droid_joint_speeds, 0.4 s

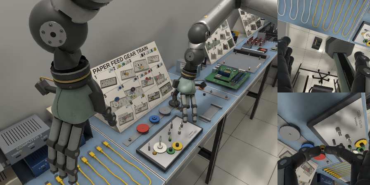R joints 102 45 -116 126 -55 -8 27, 447 -126 889, 14 25 -96, -77 64 6, 5, tips 0 -14 129, 23 91 138, 0 8 131, -23 91 138. L joints -18 145 18 113 -56 42 -125, 474 340 1121, 0 0 -100, 0 -100 0, 126, tips 0 76 145, 23 -74 147, 0 -74 147, -23 -74 147. Torso joints 727. Base. Camera 233 533 1426, 44 -71 -55, -87 -49 -5

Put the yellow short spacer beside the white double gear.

[-0.04, -0.56, 0.11, -0.23, 0.00, 0.07, 0.10, 1.00, 0.000, 0.000, 0.000, 0.000, 0.000, 0.000, 0.000, 0.000, 0.000, 0.000, 0.000, 0.000, 0.01, 0.01, 0.00, -0.01, -0.01, 0.02, -0.01, 0.00, 0.000, 0.000, 0.000, 0.000, 0.000, 0.000, 0.000, 0.000, 0.000, 0.000, 0.000, 0.000, -0.007, 0.000, 0.000, 0.000]
